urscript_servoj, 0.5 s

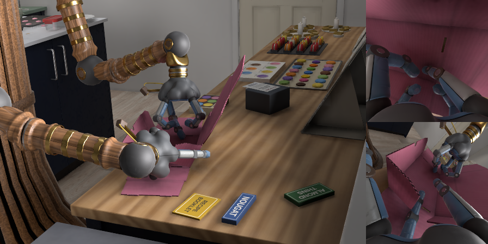R joints 44 33 -57 61 98 -97 -12, 632 -130 843, -24 92 -32, 97 25 0, 195, tips 0 -149 154, 32 6 190, -9 124 172, -23 2 188. L joints -8 10 -5 104 14 -103 -7, 611 55 816, 11 -26 -96, -90 39 -21, 10, tips 0 -5 175, 35 0 132, 0 -35 132, -34 0 132. Torso joints 417. Base. Camera 1238 -1339 1411, -38 86 -34, 92 39 -5
servoj([0.7623, 0.5805, -0.9978, 1.0578, 1.7046, -1.6913, -0.2025]) # right
rq_move(0) # right
set_thumb([0.000, -0.149, 0.154]) # right
set_index([0.032, 0.006, 0.190]) # right
set_middle([-0.009, 0.124, 0.172]) # right
set_ring([-0.023, 0.002, 0.188]) # right
servoj([-0.1434, 0.1663, -0.0865, 1.8161, 0.2523, -1.7973, -0.1213]) # left
rq_move(242) # left
set_thumb([0.000, -0.005, 0.175]) # left
set_index([0.035, 0.000, 0.132]) # left
set_middle([0.000, -0.035, 0.132]) # left
set_ring([-0.034, 0.000, 0.132]) # left
set_torso([0.417])
set_base([0.000, 0.000, 0.0000])

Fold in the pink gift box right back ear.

servoj([0.7435, 0.5836, -0.9889, 1.0137, 1.7239, -1.6953, -0.2292]) # right
set_ring([-0.034, 0.002, 0.191]) # right
servoj([-0.1451, 0.1659, -0.0878, 1.7886, 0.2526, -1.7911, -0.1217]) # left
rq_move(208) # left
set_thumb([0.000, 0.021, 0.187]) # left
set_index([0.034, 0.000, 0.132]) # left
set_torso([0.415])
